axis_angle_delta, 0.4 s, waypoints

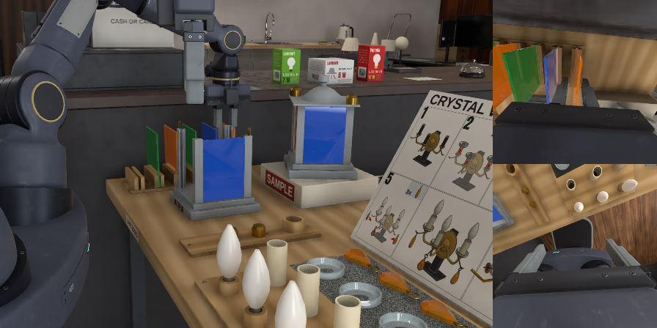R 343 -54 294, 0 0 -100, 0 -100 0, 110. L 438 526 112, 0 0 -100, 96 29 0, 24. Base. Camera 321 -772 382, 13 96 -26, 99 -12 2

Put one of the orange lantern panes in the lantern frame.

right position: 0.0 0.0 0.0; rotation: 0.28 -0.96 0.00 0.1
left position: 0.0 0.0 0.0; gripper: 0.0
base: 0.0 0.0 0.0
